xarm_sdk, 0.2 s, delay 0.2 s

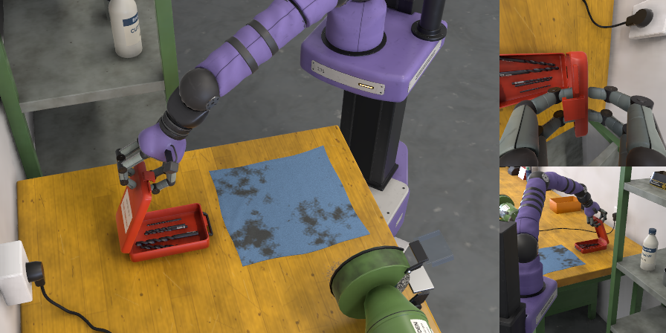R 779 -136 160, 41 -40 -82, 58 -58 57, 10, tips 18 -13 131, 18 13 130, -18 11 131, -18 -12 130. Camera 1510 580 1201, -60 -37 -71, -52 86 -1
arm.set_servo_cartesian([779.1, -136.0, 159.7, 145.2, -0.2, 45.2])
arm.set_gripper_position(70)
arm.move_thumb(18.4, -12.9, 130.7)
arm.move_index(18.4, 13.5, 130.4)
arm.move_middle(-18.4, 11.0, 130.7)
arm.move_ring(-18.4, -11.5, 130.4)

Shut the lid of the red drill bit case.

arm.set_servo_cartesian([770.6, -127.3, 156.1, 145.3, -0.2, 45.1])
arm.set_gripper_position(0)
arm.move_thumb(18.4, -6.6, 130.8)
arm.move_index(18.4, 5.6, 130.5)
arm.move_middle(-18.4, 8.8, 130.1)
arm.move_ring(-18.4, -10.0, 130.8)
